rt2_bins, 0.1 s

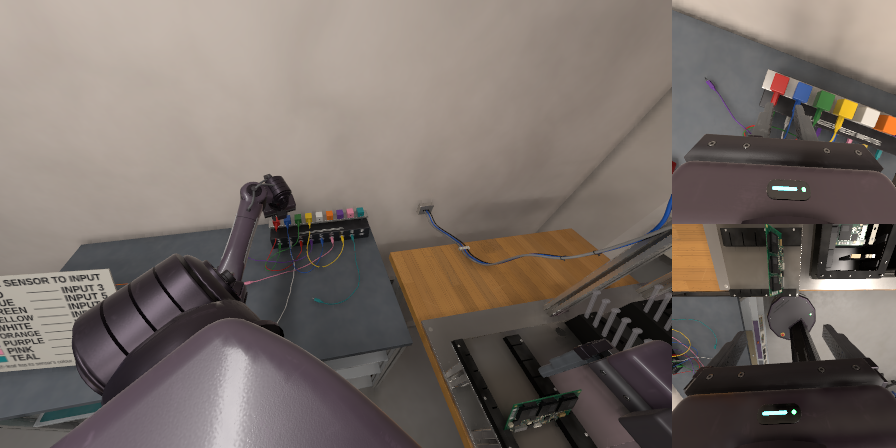R 324 -156 1248, 0 0 -100, -56 -83 0, 110. L 435 641 998, 15 41 -90, 92 -39 -3, 30. Base. Head 42 45. Camera 115 57 1593, 52 47 -71, 67 -74 0

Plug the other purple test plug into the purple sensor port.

0 128 128 128 128 128 128 0 113 138 128 129 129 140 186 128 128 128 128 128
